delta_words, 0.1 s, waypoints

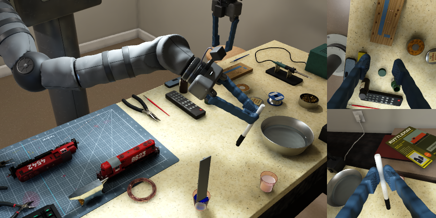R 216 457 614, 80 47 -36, -45 7 -89, 8. L 218 492 1091, 0 100 0, 66 0 -75, 43. Camera 648, 0 58 81, 100 0 0

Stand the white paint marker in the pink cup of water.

R right 39 down 6 near 55 tipnear 10 ccw 2 tipright 12 close 2 L right 0 tipaway 0
